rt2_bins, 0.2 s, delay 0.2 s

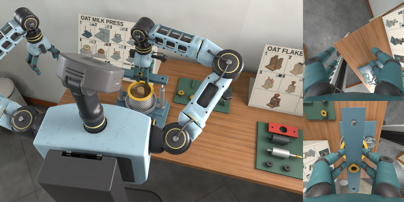R 382 -90 269, -4 1 -100, -99 14 4, 30, tips 19 -23 130, 19 24 131, -19 24 131, -19 -23 131. L 402 329 270, 0 0 -100, 79 -61 0, 84, tips 18 50 131, 19 -50 131, -19 -50 131, -19 50 131. Base. Camera -347 -228 1083, 59 9 -80, 13 -99 -2

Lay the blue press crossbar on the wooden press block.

0 128 127 124 128 128 128 220 128 128 128 128 128 128 128 128 128 128 128 128 128 128 128 128 128 128 64 128 128 128 128 128 128 128 128 128 128 128 128 128 128 128
